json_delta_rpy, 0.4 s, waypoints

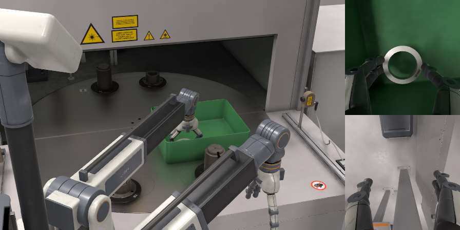R 545 67 254, 0 0 -100, 0 100 0, 126, tips 0 -75 146, 12 74 147, -12 74 147. L 518 738 50, 3 20 -98, 99 -14 0, 76, tips 0 48 146, 12 -45 147, -12 -45 146. Camera 55 -813 1113, 22 84 -50, 97 -25 1

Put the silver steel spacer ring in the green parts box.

{"right": {"position": {"x": 0.0, "y": -0.1, "z": 0.0}, "rotation": {"roll": 0.1, "pitch": 0.0, "yaw": 0.0}}, "left": {"position": {"x": 0.1, "y": 0.0, "z": -12.2}, "rotation": {"roll": 0.1, "pitch": -0.1, "yaw": 0.0}, "grip": 0.49, "thumb": {"thumb_x": 0.0, "thumb_y": -16.7, "thumb_z": -1.0}, "index": {"index_x": 0.0, "index_y": 13.3, "index_z": -1.0}, "middle": {"middle_x": 0.0, "middle_y": 13.8, "middle_z": -1.0}}}
